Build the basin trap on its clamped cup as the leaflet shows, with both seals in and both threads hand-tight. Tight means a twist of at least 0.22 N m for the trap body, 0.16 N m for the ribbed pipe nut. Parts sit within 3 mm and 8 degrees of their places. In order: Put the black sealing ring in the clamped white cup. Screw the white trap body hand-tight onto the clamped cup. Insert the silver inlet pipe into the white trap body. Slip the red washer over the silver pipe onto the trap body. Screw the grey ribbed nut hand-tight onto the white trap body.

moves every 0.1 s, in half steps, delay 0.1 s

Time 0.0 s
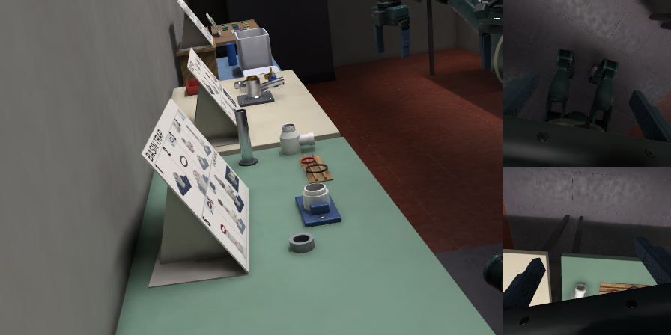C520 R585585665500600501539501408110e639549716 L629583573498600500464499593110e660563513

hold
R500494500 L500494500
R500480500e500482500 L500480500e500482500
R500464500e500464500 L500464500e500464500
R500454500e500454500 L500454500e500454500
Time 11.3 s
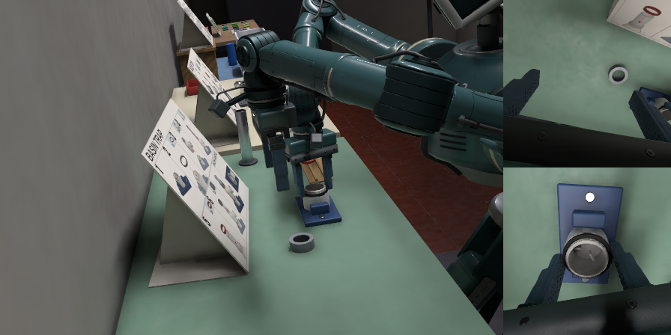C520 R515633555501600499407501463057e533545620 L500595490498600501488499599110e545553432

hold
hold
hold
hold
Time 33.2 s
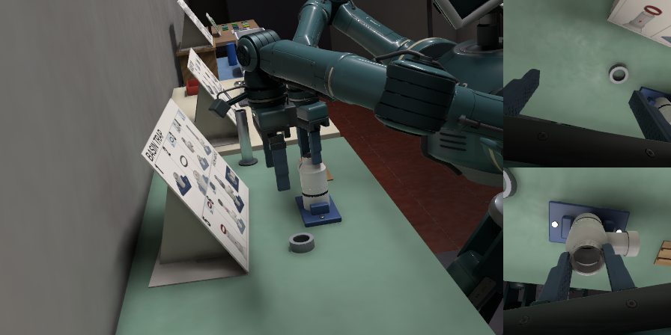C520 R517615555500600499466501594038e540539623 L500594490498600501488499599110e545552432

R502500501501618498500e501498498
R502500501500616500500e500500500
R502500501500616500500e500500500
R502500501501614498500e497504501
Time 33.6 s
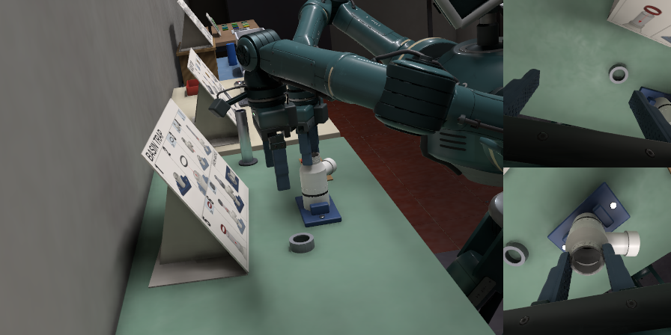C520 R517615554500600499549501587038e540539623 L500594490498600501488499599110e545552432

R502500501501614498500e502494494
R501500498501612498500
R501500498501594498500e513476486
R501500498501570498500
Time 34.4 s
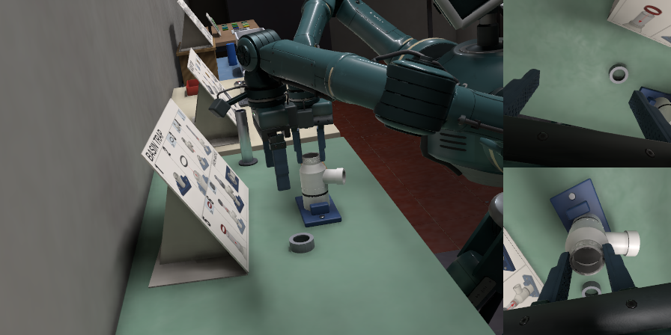C520 R516615553499600500600501490038e542534620 L500594490498600501488499599110e545552432

R501500498501484498514
R501500498501466498500e489514506
R500500500500440500500
R499500502500418500500
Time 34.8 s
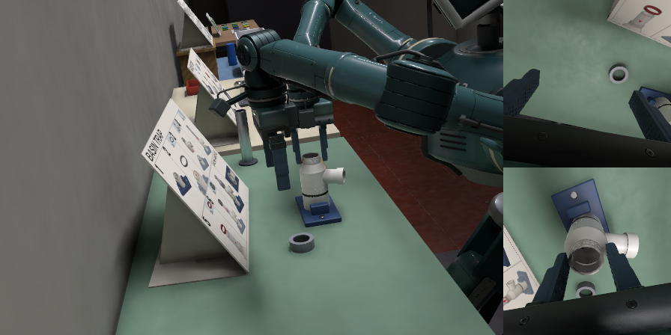C520 R517615553500600500600500502050e541535621 L500594490498600501488499599110e545552432

R500500500500400500500e484528513
R500500500500388500500
R500500500500384500500e486530513
R500500500500384500500
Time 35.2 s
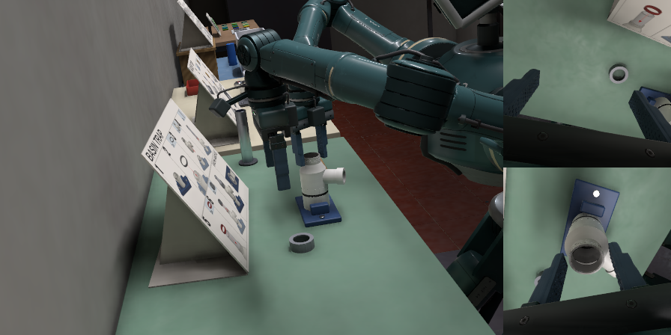C520 R517615553500600500576500565052e539541623 L500594490498600501488499599110e545552432

R500500500500384500500e486528512
R500500500500384500500
R499500502500384500500e488526508
R500500500500386500500
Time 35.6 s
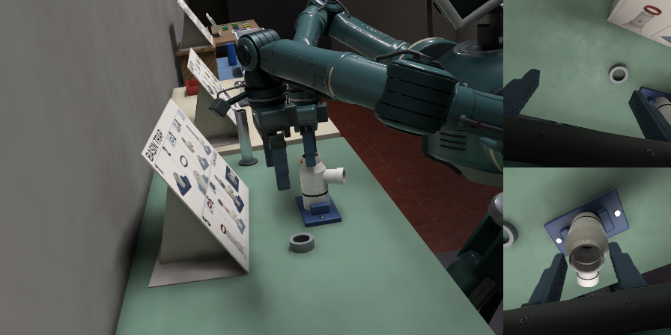C520 R517615555500600500501500600052e536546625 L500594490498600501488499599110e545552432

R500500500498386499500
R500500500500384500500e499504502
R500500500500384500500
R500500500500384500500e501498498
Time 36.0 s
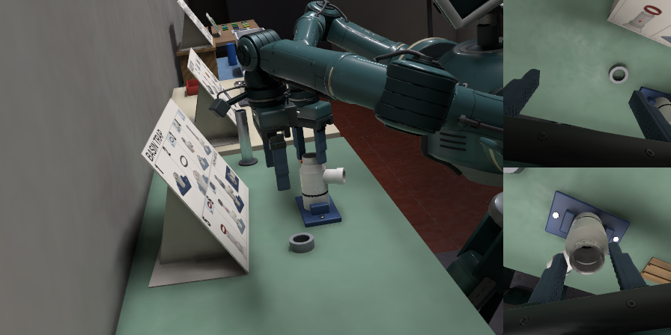C520 R517615556500600500427501568052e535549627 L500594490498600501488499599110e545552432

R500500500501386498500
R500500500500384500500e501496498
R498500499498384499500
R500500500498386499500
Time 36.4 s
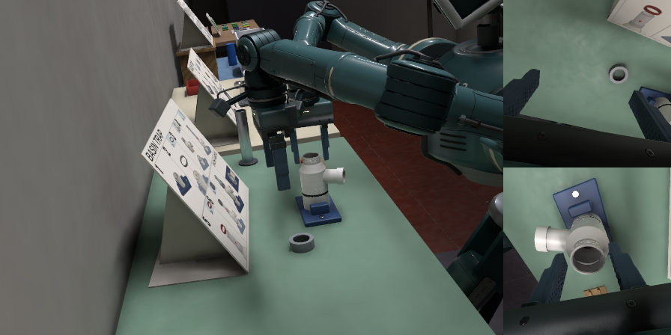C520 R515615555501600500402501480052e534549627 L500594490498600501488499599110e545552432

R500500500500382500500e501498498
R500500500500388500500
R500498500500406500500
R500500500500430500500
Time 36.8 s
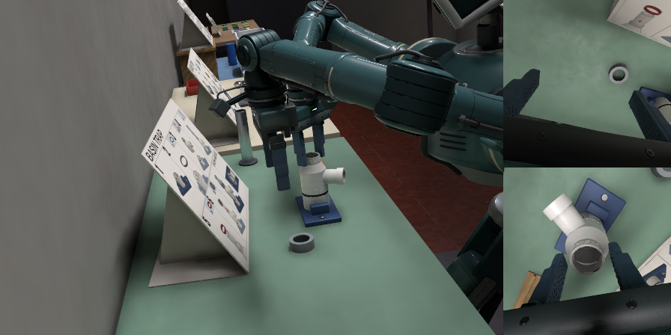C520 R515615554501600501448501415052e534550627 L500594490498600501488499599110e545552432

R500500500500462500500e501496498
R500500500
hold
hold
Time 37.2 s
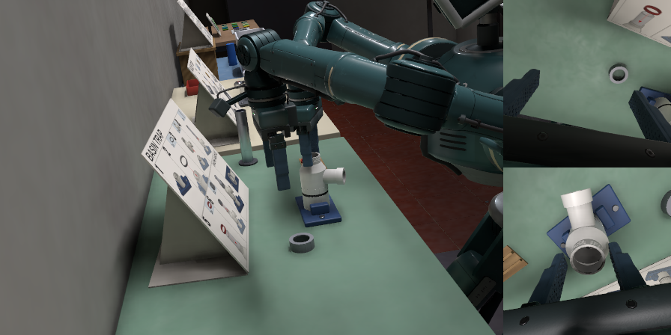C520 R515615554501600501470501405052e534549627 L500594490498600501488499599110e545552432

R500500500500500500478
hold
hold
hold
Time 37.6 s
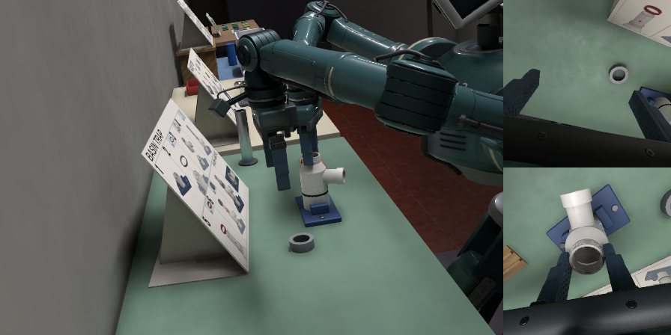C520 R515615554501600501470501405039e534549627 L500594490498600501488499599110e545552432

R500500500500506500500
R500500500500528500500
R500500500500556500500
R500500500500584500500
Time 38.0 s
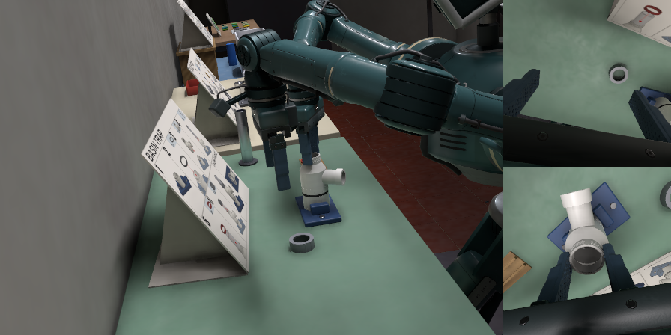C520 R515615554501600501457501410038e535549626 L500594490498600501488499599110e545552432

R500500500500604500500e508480491
R500500500500612500500
R500500500500612500500e510478491
R500500500500614500500
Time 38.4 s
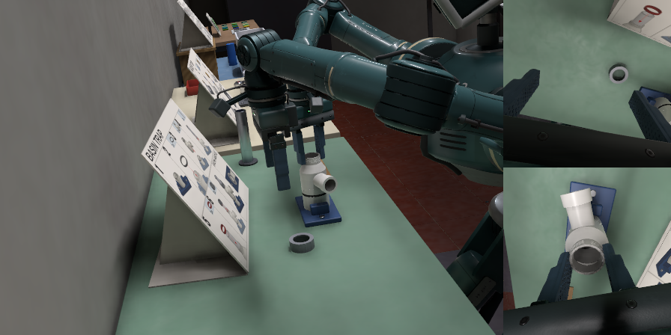C520 R515615555501600500407501463038e537544625 L500594490498600501488499599110e545552432

R500502500500614500500e511476489
R500502500500614500500
R500500500500614500500e505490493
R500500500500614500500e501500498
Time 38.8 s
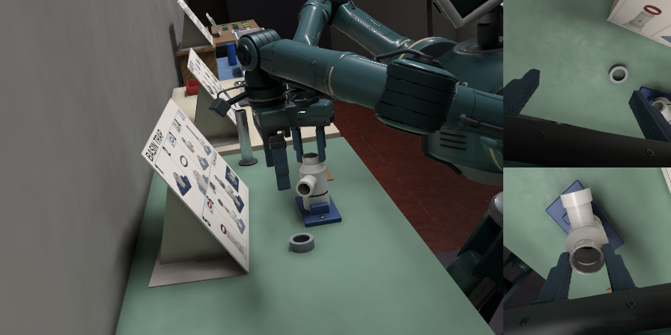C520 R516615555500600499415501553038e540539623 L500594490498600501488499599110e545552432

R500500500500614500500e496506500
R500500500500614500500e501498498
R500500500500614500500e499500497
R500500500500614500500e497504501
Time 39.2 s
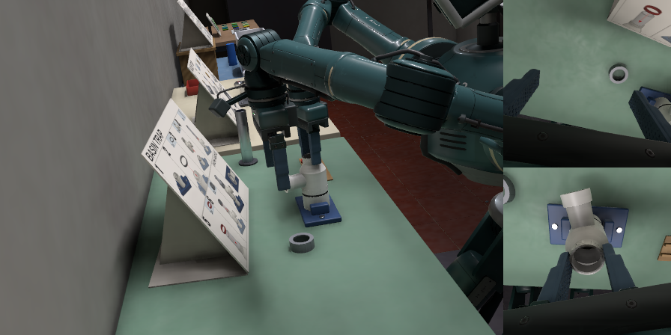C520 R517615555500600499472501596038e539539623 L500594490498600501488499599110e545552432

R500500500500614500500e498502499
R500500500500614500500e499500497
R500500500500614500500e501498498
R500500500500614500500e499500497
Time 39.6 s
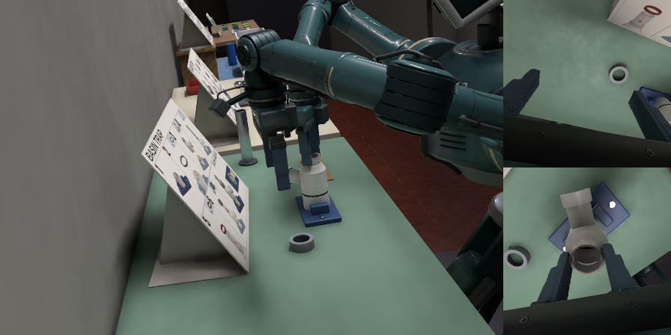C520 R517615554499600500552501585038e539539623 L500594490498600501488499599110e545552432

R500502500500612500500e501498498
R500500500500600500500
R500500500500586500500e508484491
R500500500500570500500
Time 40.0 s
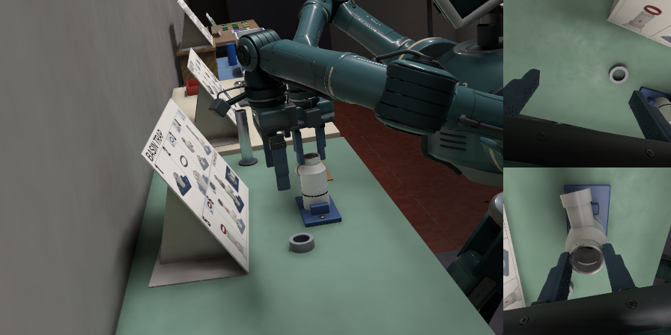C520 R517615553499600500597501525038e540538622 L500594490498600501488499599110e545552432

R500500500500552500500
R500500500500530500500
hold
hold
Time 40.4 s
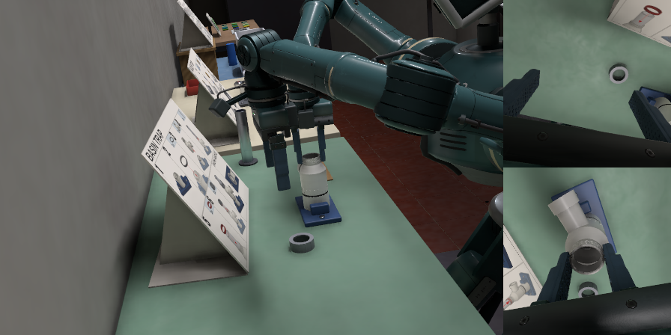C520 R516615553499600501600501495038e541535620 L500594490498600501488499599110e545552432

R500500500500502500530
hold
R500500500500502500500
hold
